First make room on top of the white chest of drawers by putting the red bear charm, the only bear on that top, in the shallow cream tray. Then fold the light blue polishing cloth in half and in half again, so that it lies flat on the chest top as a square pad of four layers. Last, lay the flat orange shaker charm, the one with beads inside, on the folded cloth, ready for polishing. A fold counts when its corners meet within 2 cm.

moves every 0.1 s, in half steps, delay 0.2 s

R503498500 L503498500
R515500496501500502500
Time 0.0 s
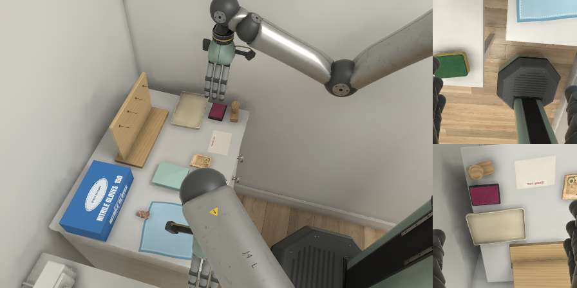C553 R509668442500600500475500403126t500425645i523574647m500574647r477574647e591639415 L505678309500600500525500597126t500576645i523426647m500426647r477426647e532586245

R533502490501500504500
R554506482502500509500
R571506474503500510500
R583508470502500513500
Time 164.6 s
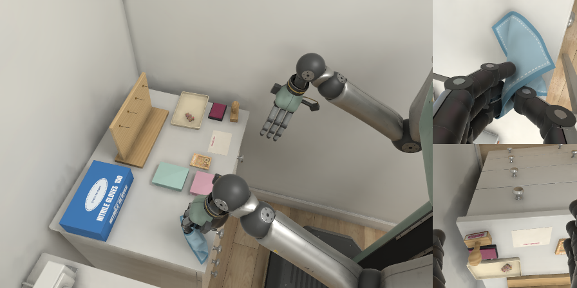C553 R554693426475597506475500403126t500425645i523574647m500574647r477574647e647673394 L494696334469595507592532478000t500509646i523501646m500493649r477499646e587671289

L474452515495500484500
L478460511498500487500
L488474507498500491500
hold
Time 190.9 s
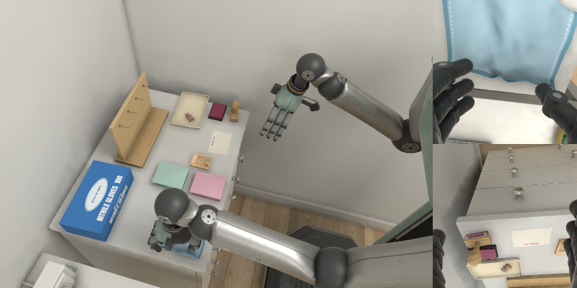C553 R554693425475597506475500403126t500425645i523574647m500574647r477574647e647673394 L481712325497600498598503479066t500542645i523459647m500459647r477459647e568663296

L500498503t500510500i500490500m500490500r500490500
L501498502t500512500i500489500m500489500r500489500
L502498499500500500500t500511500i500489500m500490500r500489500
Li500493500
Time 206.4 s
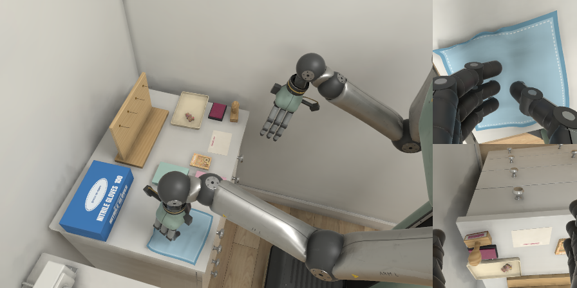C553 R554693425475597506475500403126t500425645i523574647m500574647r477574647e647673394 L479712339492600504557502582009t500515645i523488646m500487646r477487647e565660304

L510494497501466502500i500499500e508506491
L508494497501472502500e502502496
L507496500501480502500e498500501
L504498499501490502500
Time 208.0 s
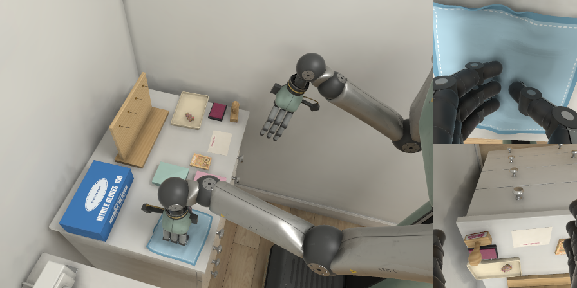C553 R554693426475597506475500403126t500425645i523574647m500574647r477574647e647673394 L483721337500600500525500597007t500513645i523488646m500488646r477488646e564658306

L494500475
L495498476
L498482484504500499500
L500466490513500498500t500502500i500498500m500498500r500498500
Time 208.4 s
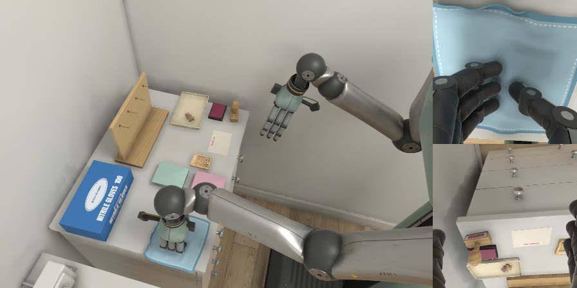C553 R554693425475597506475500403126t500425645i523574647m500574647r477574647e647673394 L481720332500600500524500597007t500513645i523488646m500488646r477488646e564659304

L499464486522500496500t500504500i500497500m500497500r500497500
L498474477527500492500t500502500i500498500m500498500r500498500
L493484468530500493500t500504500i500496500m500496500r500496500
L490490463532500493500t500502500i500498500m500498500r500498500
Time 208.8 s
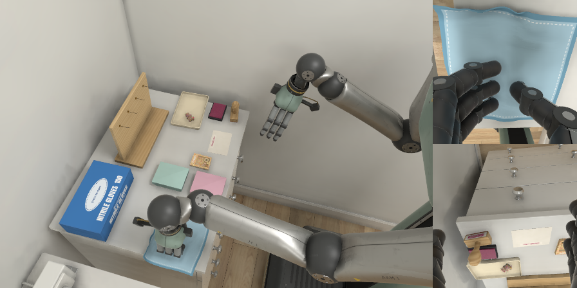C553 R554693425475597506475500403126t500425645i523574647m500574647r477574647e647673394 L481715328503599512524487596011t500515645i523487646m500487646r477486646e565659303

L490492460534498492500t500505500i500495500m500495500r500495500
L492492463533500490500t500502500i500499500m500499500r500499500
L491494462531500492500t500504500i500496500m500496500r500496500
L491500462532500493500t500501500i500499500m500499500r500499500
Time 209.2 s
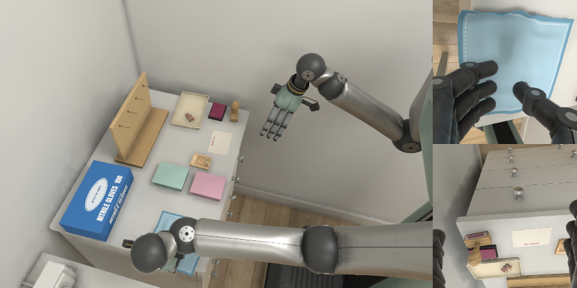C553 R554693425475597506475500403126t500425645i523574647m500574647r477574647e647673394 L478713321509593537521462590018t500518645i523483646m500483646r477483646e562657306

L492510463532500493500t500505500i500495500m500495500r500495500
L495520466531500492500t500501500i500499500m500499500r500499500
L496520471528500494500t500504500i500496500m500496500r500496500
L497516480522500496500t500507500i500493500m500494500r500494500
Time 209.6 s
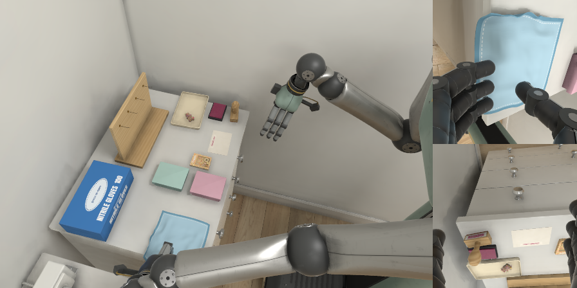C553 R554693425475597506475500403126t500425645i523574647m500574647r477574647e647673394 L476714314514580558519440578024t500521645i523480646m500480646r477480647e554651304

L500508490512500496500t500510500i500491500m500491500r500491500
L502500496t500508500
Lm500495500
Li500498500
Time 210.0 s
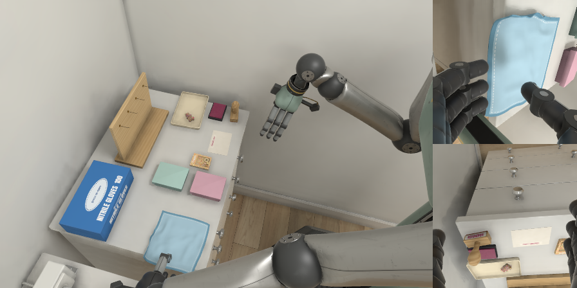C553 R554693425475597507475500403126t500425645i523574647m500574647r477574647e647673394 L475717310517570569516429568037t500528645i523473646m500473647r477473647e546646297

Lr500499500
hold
L502508503
L504524509500498503500
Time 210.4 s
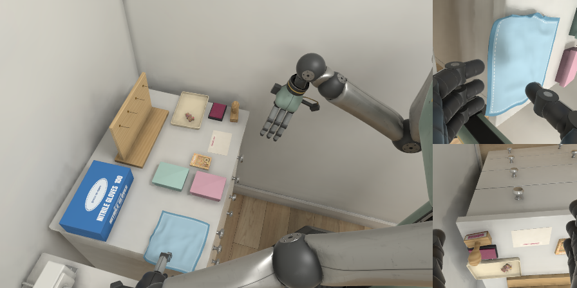C553 R554693425475597506475500403126t500425645i523574647m500574647r477574647e647673394 L476717310517571569516429569044t500532645i523470646m500470647r477470647e546646296

L505534514t500498499i500501500m500501500r500501500
L509536518t500497499
L508524521t500497500i500503500m500503500r500503500
L509510528t500498500i500501500m500501500r500501500
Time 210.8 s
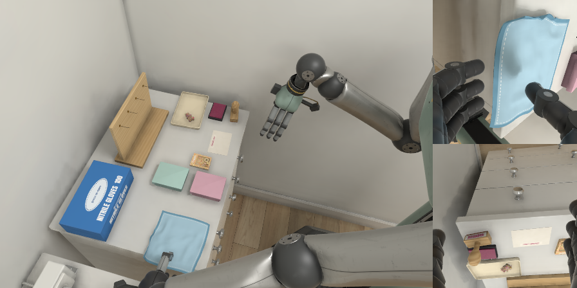C553 R554693425475597506475500403126t500425645i523574647m500574647r477574647e647673394 L476723312516571569516429569043t500531645i523471646m500470647r477471647e546646296

L508500524t500499500i500501500m500501500r500501500
L505494506t500497500i500504500m500504500r500504500
L502492496t500495500i500505500m500505500r500505500
L500494493m500505500r500505500
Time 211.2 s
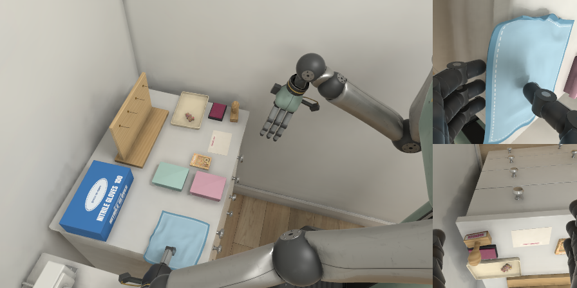C553 R554693425475597506475500403126t500425645i523574647m500574647r477574647e647673394 L477725317516571569516430569039t500529645i523472646m500472647r477472647e546646298

L500494493t500493500i500506500m500506500r500505500
L500492493t500495500m500505500r500505500
L501492494t500493500i500507500m500507500r500507500
L501492494r500505500
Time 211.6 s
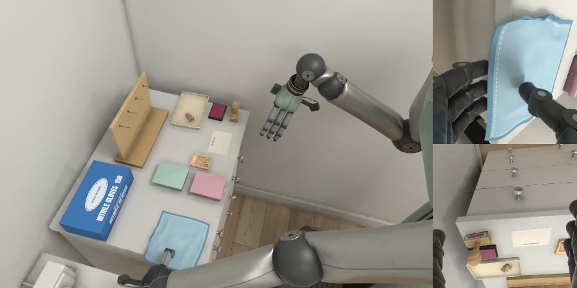C553 R554693425475597507475500403126t500425645i523574647m500574647r477574647e647673394 L477724316516571569516430569027t500523645i523478646m500478647r477478647e546646298

L502494493t500496500i500505500m500505500r500505500
L502494493t500496500i500505500m500505500r500505500
L502494496t500496500i500505500m500505500r500505500
Lt500496500i500505500m500505500r500505500
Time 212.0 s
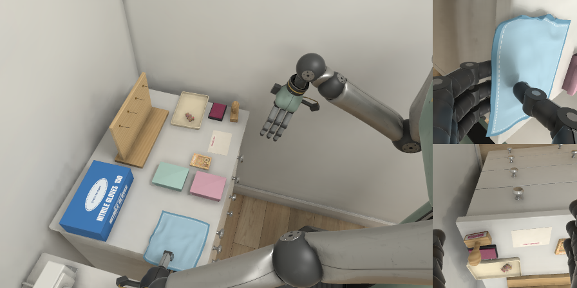C553 R554693425475597506475500403126t500425645i523574647m500574647r477574647e647673394 L477723315516571569517430569017t500518645i523484646m500484647r477484647e546646298

Lt500496500i500505500m500505500r500505500
Lt500496500i500505500m500505500r500505500
Lt500496500i500505500m500505500r500505500
Lt500496500i500505500m500505500r500505500
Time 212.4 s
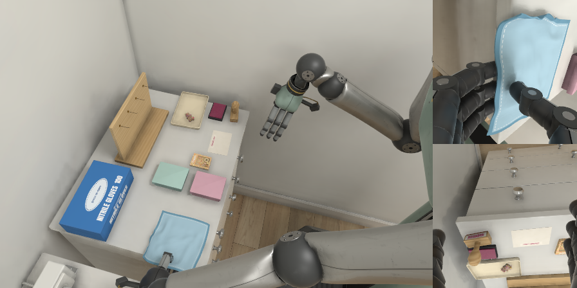C553 R554693425475597506475500403126t500425645i523574647m500574647r477574647e647673394 L476723314516571569516430569007t500514645i523489647m500489647r477489647e546646298

Lt500496500i500505500m500505500r500505500
Lt500495500i500505500m500506500r500501500
L503498500t500495500i500505500m500507499r500500499
Lt500494500i500501500
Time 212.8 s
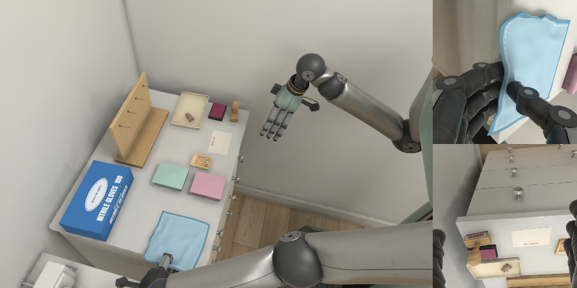C553 R554693425475597507475500403126t500425645i523574647m500574647r477574647e647673394 L476723314516571569516430569000t500511645i523495647m500494648r477493648e546646298

Lt500495498i500503499m500505498r500504499
L505492506498500501500
L507478512494500502500t500495497m500506497
L510468523487500502500i500504498r500504499
L511464532476500505500
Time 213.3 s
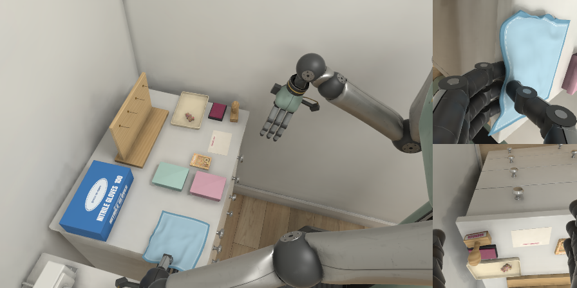C553 R554693425475597507475500403126t500425645i523574647m500574647r477574647e647673394 L476722314515572568516430570000t500510646i523496648m500493649r477495647e547646298

L510468530469500508500i500502499
L509472528466500508500
L508476527468500507500
L508480527466500508500
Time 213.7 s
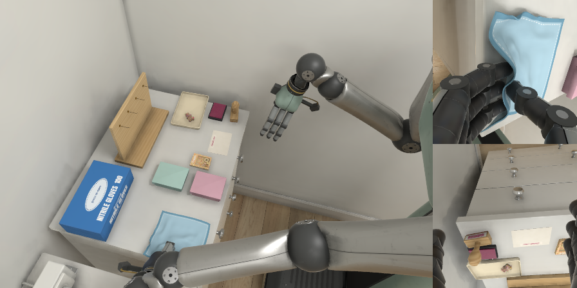C553 R554693426475597506475500403126t500425645i523574647m500574647r477574647e647673394 L478716319512583555519444580000t500510646i523499646m500493648r477498646e556652307

L509484526466500508500
L510486527466500508500
L509488528466500508500
L510490530466500508500
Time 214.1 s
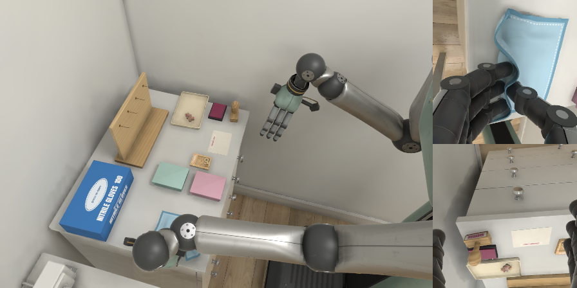C553 R554693425475597506475500403126t500425645i523574647m500574647r477574647e647673394 L479712324507595532521468592000t500510646i523499646m500493648r477498646e563658306

L511494532466500508500
L513500538466500508500
L511504542468500507500
L512508543468502507500
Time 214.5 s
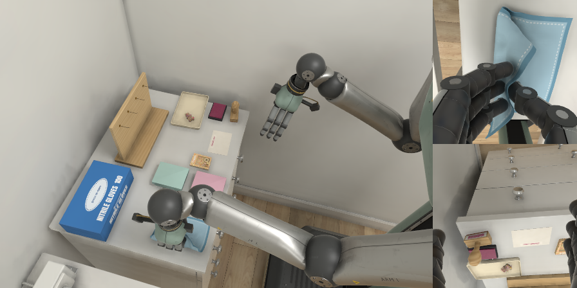C553 R554693425475597506475500403126t500425645i523574647m500574647r477574647e647673394 L481710331500600505522495597000t500510646i523499646m500493648r477498646e563659300

L514512539470500507500
L514516532479500506500
L512520526487500502500
L508524521494500502500
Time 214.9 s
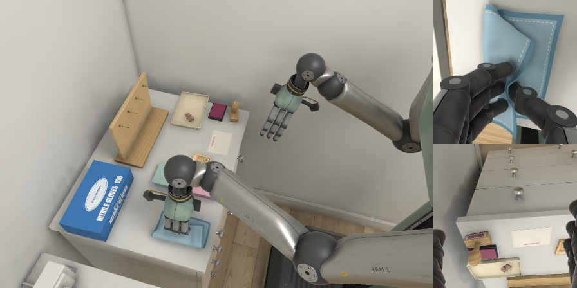C553 R554694425475597506475500403126t500425645i523574647m500574647r477574647e647673394 L483713339495598480522520595000t500510646i523499646m500493648r477498646e558655302

L508520517498500501500
L506510508498500501500
hold
hold
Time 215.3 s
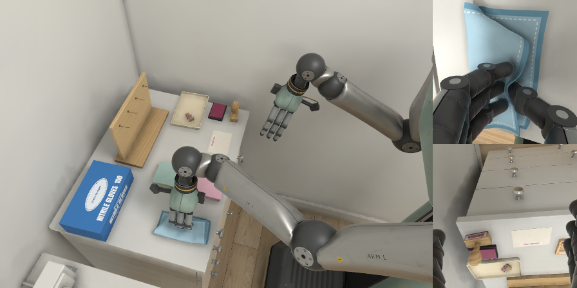C553 R554693426475597506475500403126t500425645i523574647m500574647r477574647e647673394 L485717344493596474522527594000t500510646i523499646m500493648r477498646e558653307

L498492497509502508500
L495484494516502518500
L496482491520502523500
L496482491521502524500
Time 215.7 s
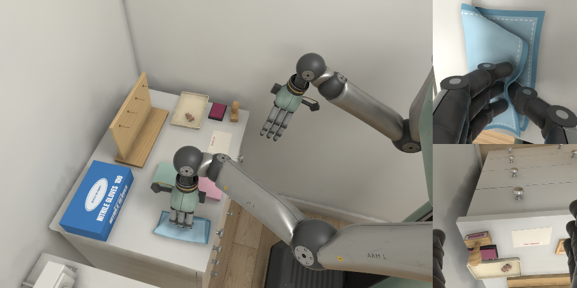C553 R554694426475597506475500403126t500425645i523574647m500574647r477574647e647673394 L485718344492596474521527594000t500510646i523499646m500493648r477498646e559654306

L496484491518502521500
L497486492515502516500
L499492496507500510500
hold
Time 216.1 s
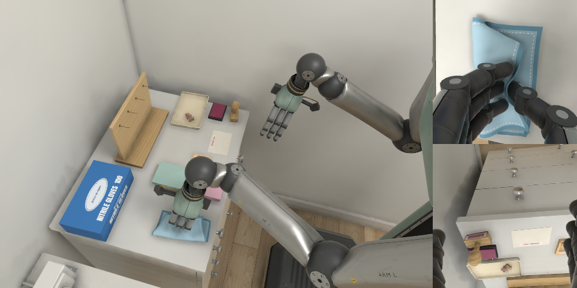C553 R554693425475597506475500403126t500425645i523574647m500574647r477574647e647673394 L483714343474596490519515597000t500510646i523499646m500493648r477498646e567662298

L500498500
hold
hold
hold
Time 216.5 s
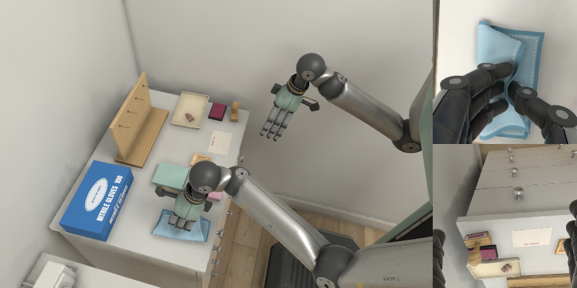C553 R554694425475597506475500403126t500425645i523574647m500574647r477574647e647673394 L483713343470595493519513597000t500510646i523499646m500493648r477498646e570663297

hold
hold
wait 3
L504500502490498500500t500493497i500502499m500508497r500502499
L509502506478496501500t500490496i500503499m500510497r500503499
